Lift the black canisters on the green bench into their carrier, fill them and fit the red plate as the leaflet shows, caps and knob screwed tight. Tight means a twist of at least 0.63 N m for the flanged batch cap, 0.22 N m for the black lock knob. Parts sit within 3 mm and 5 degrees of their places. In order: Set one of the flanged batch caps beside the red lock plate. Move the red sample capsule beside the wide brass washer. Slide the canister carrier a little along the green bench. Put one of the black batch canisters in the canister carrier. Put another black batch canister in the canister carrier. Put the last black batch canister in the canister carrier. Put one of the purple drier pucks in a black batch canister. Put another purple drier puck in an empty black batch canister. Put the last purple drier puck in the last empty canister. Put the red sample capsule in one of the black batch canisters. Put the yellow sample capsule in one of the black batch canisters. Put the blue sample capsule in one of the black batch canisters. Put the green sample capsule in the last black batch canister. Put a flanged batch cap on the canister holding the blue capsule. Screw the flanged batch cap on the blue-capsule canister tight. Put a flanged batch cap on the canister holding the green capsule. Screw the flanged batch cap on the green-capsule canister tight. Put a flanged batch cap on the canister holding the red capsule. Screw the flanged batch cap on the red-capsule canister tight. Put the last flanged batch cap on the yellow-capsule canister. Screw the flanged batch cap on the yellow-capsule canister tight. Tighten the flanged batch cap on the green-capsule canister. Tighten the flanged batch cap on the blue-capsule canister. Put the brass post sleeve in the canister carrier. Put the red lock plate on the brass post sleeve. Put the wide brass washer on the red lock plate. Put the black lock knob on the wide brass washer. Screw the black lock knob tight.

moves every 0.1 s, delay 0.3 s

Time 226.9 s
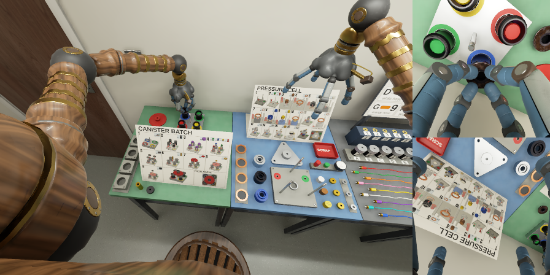C555 R605620385500600500405500531195t500390679i609500679m500609679r391500679e641590295 L467691437500600500484500401022t500521679i521500679m500479679r479500679e404576365

L500499499501455500500e507502503
L500499498500455500500
L500498499500454500500e505502501
L500501498500454500500
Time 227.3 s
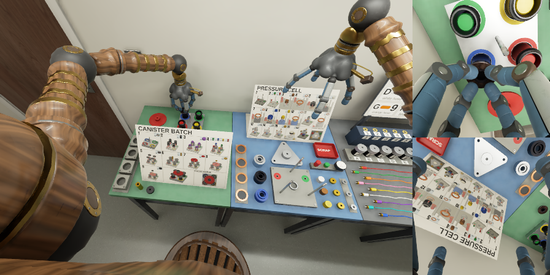C555 R605620385500600500405500531195t500390679i609500679m500609679r391500679e641590295 L467691437500600500553500415022t500521679i521500679m500479679r479500679e404576365

L501503499500455500500e506504501
L500505499500479500500
L500505499501517500500i500499500
L500506498501540500500r500501500e505509501
